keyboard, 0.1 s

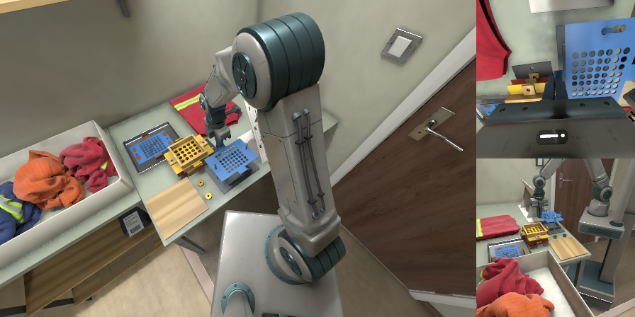R -78 593 456, 0 100 0, 62 0 -79, 3. Base. Head 6 57. Camera 703, 0 84 54, 100 0 0

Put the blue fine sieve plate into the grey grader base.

> f5 x3
